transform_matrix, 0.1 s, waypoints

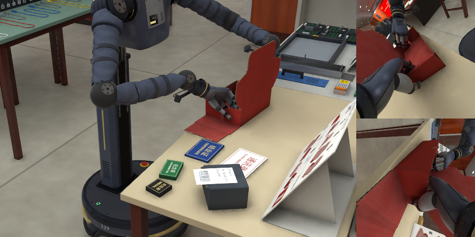R 502 -86 833, 74 -8 -66, 9 100 -3, 0, tips 15 38 124, 21 50 125, 4 50 123, -13 49 121, -28 49 109. L 514 144 833, 13 -9 -99, 11 99 -8, 29, tips 15 -35 124, 21 -79 125, 4 -78 126, -12 -76 122, -28 -71 109. Base. Camera 1098 -1535 1624, -44 77 -46, 87 50 1
right matrix: -0.663 0.086 0.743 0.502 0.035 0.996 -0.084 -0.086 -0.747 -0.030 -0.664 0.833; gripper: 0.000; thumb: 0.015 0.038 0.124; index: 0.021 0.050 0.125; middle: 0.004 0.050 0.123; ring: -0.013 0.049 0.121; little: -0.028 0.049 0.109
left matrix: -0.985 0.114 0.132 0.514 0.103 0.991 -0.090 0.144 -0.141 -0.075 -0.987 0.833; gripper: 0.029; thumb: 0.015 -0.035 0.124; index: 0.021 -0.079 0.125; middle: 0.004 -0.078 0.126; ring: -0.012 -0.076 0.122; little: -0.028 -0.071 0.109
base: 0.000 0.000 0.000

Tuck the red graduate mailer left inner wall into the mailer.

right matrix: -0.666 0.087 0.741 0.503 0.034 0.996 -0.086 -0.088 -0.745 -0.032 -0.666 0.830; thumb: 0.019 0.074 0.105; index: 0.019 0.030 0.116; middle: 0.005 0.041 0.118; ring: -0.012 0.046 0.119; little: -0.027 0.049 0.109
left matrix: -0.984 0.115 0.134 0.514 0.103 0.990 -0.097 0.145 -0.144 -0.082 -0.986 0.832; gripper: 0.024; thumb: 0.015 -0.039 0.124; index: 0.021 -0.077 0.125; middle: 0.004 -0.077 0.126; ring: -0.012 -0.075 0.122; little: -0.028 -0.073 0.109
base: 0.000 0.000 0.001
